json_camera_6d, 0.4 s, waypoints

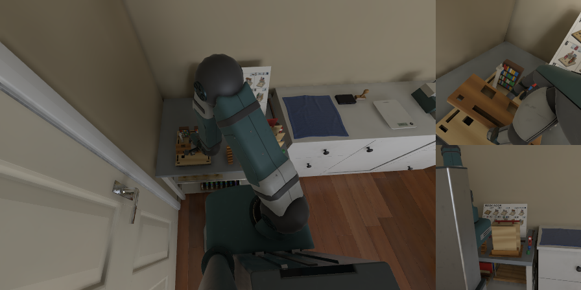R -138 15 880, -37 51 78, -19 -86 47, 34, tips 16 14 124, 16 81 125, 6 45 63. Base. Head -3 61. Camera 1651, 0 -48 -88
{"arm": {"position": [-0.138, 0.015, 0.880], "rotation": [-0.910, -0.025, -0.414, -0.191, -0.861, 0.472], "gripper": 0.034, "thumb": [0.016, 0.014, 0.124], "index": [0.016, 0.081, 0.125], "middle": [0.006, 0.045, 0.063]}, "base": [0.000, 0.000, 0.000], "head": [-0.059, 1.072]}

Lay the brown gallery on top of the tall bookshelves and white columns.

{"arm": {"position": [-0.140, -0.065, 0.868], "rotation": [-0.924, -0.097, -0.369, -0.109, -0.860, 0.499], "gripper": 0.019, "thumb": [0.017, 0.033, 0.121], "index": [0.017, 0.062, 0.122], "middle": [0.006, 0.045, 0.063]}, "base": [0.000, 0.000, 0.000], "head": [-0.058, 1.072]}
